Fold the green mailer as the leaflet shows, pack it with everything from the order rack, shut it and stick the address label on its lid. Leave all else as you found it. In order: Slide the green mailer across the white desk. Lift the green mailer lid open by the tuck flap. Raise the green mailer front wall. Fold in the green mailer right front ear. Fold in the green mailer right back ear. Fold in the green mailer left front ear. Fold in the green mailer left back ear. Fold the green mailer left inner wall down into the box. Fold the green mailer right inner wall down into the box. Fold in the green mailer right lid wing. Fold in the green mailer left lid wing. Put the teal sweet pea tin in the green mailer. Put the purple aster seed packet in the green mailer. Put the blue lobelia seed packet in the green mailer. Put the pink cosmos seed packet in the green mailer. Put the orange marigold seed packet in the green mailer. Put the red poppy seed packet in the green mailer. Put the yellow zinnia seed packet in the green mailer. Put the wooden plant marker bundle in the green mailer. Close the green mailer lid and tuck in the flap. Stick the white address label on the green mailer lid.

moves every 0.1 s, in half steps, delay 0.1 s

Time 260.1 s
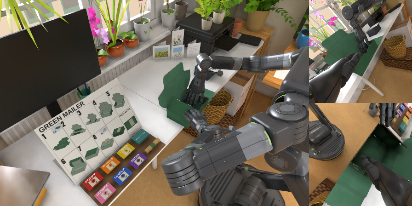C544 R563704481530587539446549432029t556604574i527643597m505653602r482645597l460623585e635660489 L547702411495596528521528406030t556396574i527356597m504346601r483358601l460377585e512627318

L505508507494500499500m504502502
Lm503502502
Le497492517
hold
L500500502498502500500m501502502
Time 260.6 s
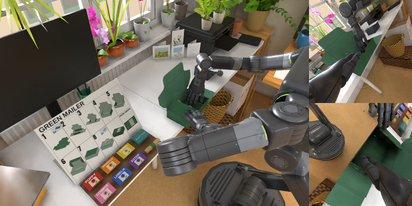C544 R563704481530587539446549432029t556604574i527643597m504653602r482645597l460623585e635660489 L547703412495597525521525406030t556396574i527356597m506346601r483358601l460377585e509623327

hold
hold
Lm501502502
L497498494502502502500
L492496487509502503500
L484494478513500504500m500502502
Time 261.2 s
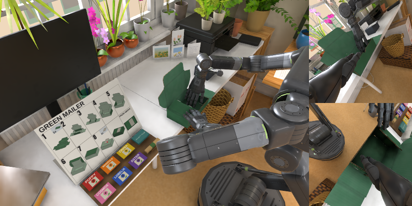C544 R563704481530587539446549432029t556604574i527643597m505654602r482645597l460623585e635659489 L547703412495596526520526406030t556396574i527356597m505346601r483358601l460377585e510622324

L475494472515500504500m500502503e526510423
L466496467515500504500e534512411
Rm499491509 L459504462515500504500
L457510459512502502500m499501502e544506414
L456514455511504502500
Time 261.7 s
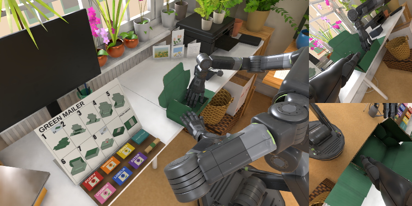C544 R563704481530587539446549432029t556604574i527643597m504653602r482645597l460623585e635660489 L540702405492592538519538410029t556396574i527356597m505347603r483358601l460377585e518624305

L451522451511506502500m499500500
L450526454511510502500m500498498
L452528457508514501500
L455524461504516501500m500499498
L459510474504520499500
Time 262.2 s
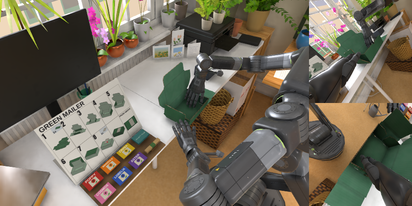C544 R563704481530587539446549432029t556604574i527643597m504653602r482645597l460623585e635660489 L530707395493589545513546412030t556396574i527356597m504346602r483358601l460377585e524623295

L460488492502524500500
L460472505500528500500
L457466509498530500500
L455466511500532498500m500500501
Rm500492509 L458466515500534498500e477480530
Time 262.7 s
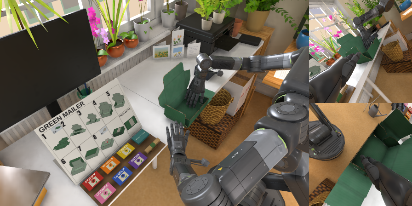C544 R563704481530587539446549432029t556604574i527643597m504653602r482645597l460623585e635660489 L520705392501588547495547412030t556396574i527356597m504346601r483358601l460377585e524619294

L460466517498534498500
L461464519498534498500m500499499e475488534
Rm500493507 L463466520498534498500m500499498
L465466524498534500500e475498543
L466462530498534500500
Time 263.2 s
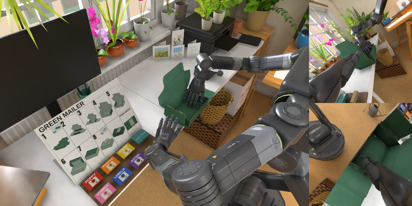C544 R563704481530587539446549432029t556604574i527643597m504654602r482645597l460623585e635661490 L510696396516588544469547417030t556396574i527356597m504346602r483358601l460377585e517615305

Rm500492508 L469464532500532500500m500499498e476502553
R507512503 L471466533500532500500m500498497
L473464533500532500500
Rm499492508 L479468530498530500500m500497497
L487478520500518500500
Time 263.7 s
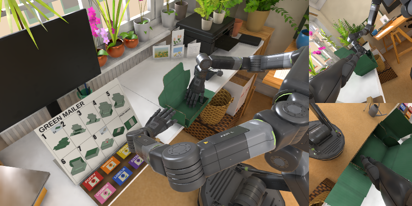C544 R563704481530587539446550432029t556604574i527643597m505653602r482645597l460623585e635659489 L504689402526589538450546427029t556396574i527356597m504349605r483358601l460377585e512615316

Lm500497496
L500498502
Rm498492509 Lm500500499
Lm500501501r499496495l499499498
L502498502t507505503i499503504m500502502
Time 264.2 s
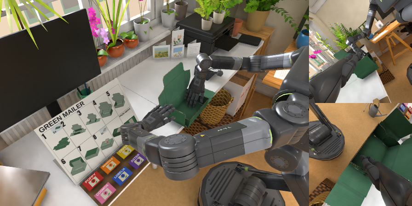C544 R563704481530587539446549432029t556604574i527643597m505653602r482645597l460623585e635659489 L502686404529588536444547431030t556396574i527356597m504346601r483358601l460377585e510614321

Rm498492508 Lt521527517i497513514m500511510r500499499l500499498
Rm498493507 Lt517557535i496525521m500522517r502512510l503502503
Lt488581544i496532521m500534518r504527518l507509510
Rm498492508 Lt443589532i497523513m500533513r504531518l509512512
Lt448561515i498513507m500523507r503521510l508514511
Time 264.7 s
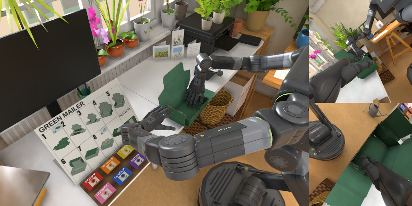C544 R563704481530587539446549432029t556604574i527643597m504653602r482645597l460623585e635659489 L502686404529589536444547431059t573450609i523381618m504370619r484370611l464381590e510614321

Lt463532500m500511502r502512505
Lt488512497l502504503
Lt493499500i500502501m499503500r500504501l501501501
L503500506i500505501m499506500r500505500l501502501
L506502509m500506500
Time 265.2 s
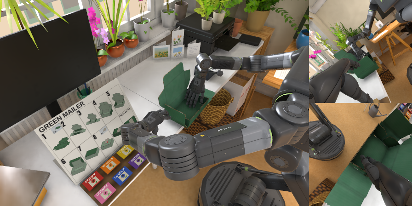C544 R563704481530587539446549432029t556604574i527643597m504653602r482645597l460623585e635659489 L502686404529589536444547431096t516509624i521396625m504394625r488394622l472397603e510614321

Rm499492507 L508504511t500496501i500502501m500501501r500504500l500502501
L510504511t500489502i500504502m500501501
L510502511t500500499i500501500m500501500
Rm498493508 L510502513502500498500t500503499i500500499m500500499l500498499
Rm498494507 L510502513t500501499i500502499m500504500r500504500l500501501
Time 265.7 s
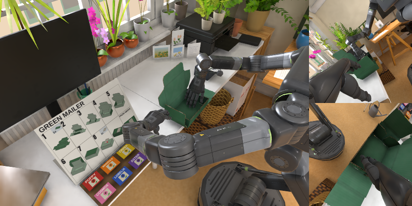C544 R563704481530587539446549432029t556604574i527643597m504653601r482645597l460623585e635659489 L504687407529588536444547431086t515502625i521404627m504399626r488399622l472399604e510615322

Rm498493508 L510504511t500496500i500502498m500505500l500505503
Rm498492509 L508504511t500496500m500505500r500504500
L508504511t500499500i500498498m500501500
L510502511t500484500i500500501m500505500r500502500
R507514503 L510502511t500498500i500502500m500504500r500503500
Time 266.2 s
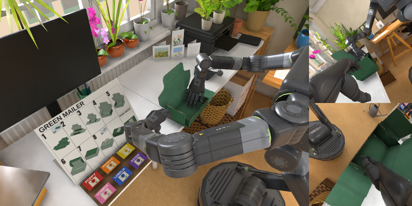C544 R563704481530587539446549432029t556604574i527643597m504654602r482645597l460623585e635659489 L505688409530588537445548432081t515501625i521406625m504404625r488404622l472404607e510616323

L510502511502500498500t500498499i500502499m500505500r500504500l500502501
R507512503 L510504511t500502499i500505499m500505500r500504500
Rm499493507 L510504511t500490500i500500501m500503500r500504500l501504502
L508504511t500499500i500501500m500501500r500501500l501501500
L508502511i500503500m500501500r500502500l500503501
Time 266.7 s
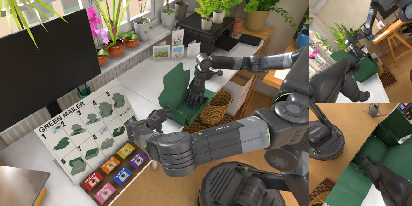C544 R563704481530587539446549432029t556604574i527643597m504653602r482645597l460623585e635659489 L507689411531587538445549432068t515493624i521410626m504411625r488409622l472407608e510617324

L508502511t500501500i501497499m500502500l500504501
L510502511502500500500t500496500i501501500m500505500r500505500l500508501
Rm498493507 L510504511i500503500m500505500
L510504511i500508500m500505500r500505500
L510504511i500504500r500504500
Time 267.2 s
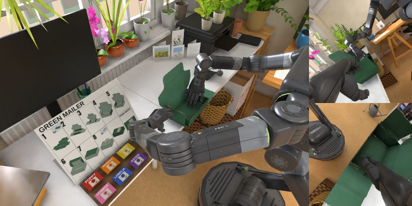C544 R563704481530587539446549432029t556604574i527643597m504653602r482645597l460623585e635659489 L509690413531587538445550432060t515489624i521412626m504416625r488414622l473416609e509618326

L510504511i500504500
L510504511500500498500t500496500i500501500m500501500
L510502511t500499500
L508498511t500501500i500502500
L510496511
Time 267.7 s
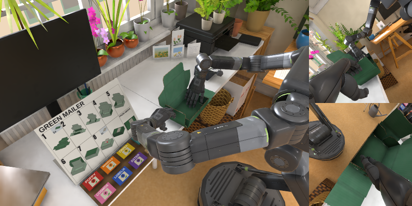C544 R563704481530587539446549432029t556604574i527643597m504653602r482645597l460623585e635659489 L511691416532587538446550432054t515487624i521416626m504418625r488418622l473416609e509619327

L510494511
L510496511
L510496513
L510496513
L510494511
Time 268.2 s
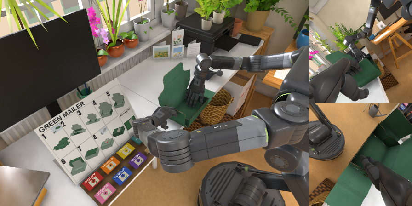C544 R563704481530587539446549432029t556604574i527643597m504653602r482645597l460623585e635659489 L513691418532587538446550432055t515488624i521418626m504418625r488418622l473416609e509618328

L508494511
L508494511
L508496511
L508494511
L510494511
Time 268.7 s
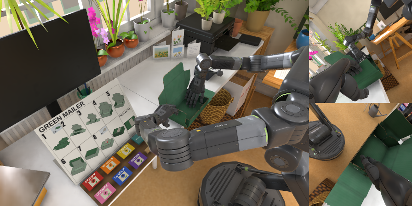C544 R563704481530587539446549432029t556604574i527643597m504653602r482645597l460623585e635659489 L515690420532587538446550432055t515488624i521418626m504418625r488418622l473416609e509618329

L510496513
L510498513
L510498513
L510496513
L510496513
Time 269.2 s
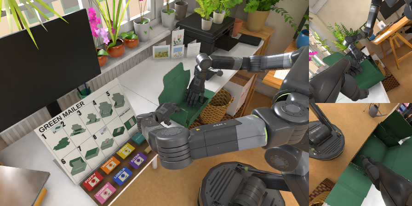C544 R563704481530587539446549432029t556604574i527643597m504653602r482645597l460623585e635659489 L517689423532587538446550432055t515488624i521418626m504419625r488418622l473416609e508618330

L510498513
L510498511
L510498511
L510498511
L508498513m500499500
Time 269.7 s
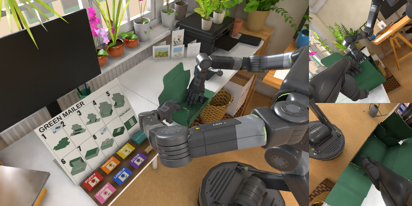C544 R563704481530587539446549432029t556604574i527643597m504653602r482645597l460623585e635659489 L519689425532587538446550432055t515488624i521418626m504419625r488418622l473416609e508618331

Rm498494507 L508500513
L510500511
L510502511
Rm498494506 L510500511i500499500
Rm498495506 L510500511e498496511
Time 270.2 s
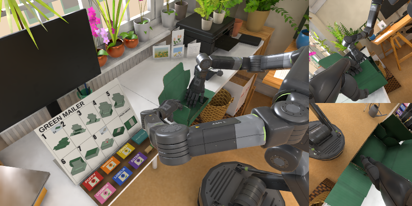C544 R563704481530587539446549432029t556604574i527643597m504654602r482645597l460623585e635659489 L521689428532587538446550432055t515488624i521419626m504418625r488418622l473416609e508619333

L510500511
Rm498494506 L508502511
Rm498490510 L508502513i500499499
Rm498491509 L508502511
Rm498494506 L510502511
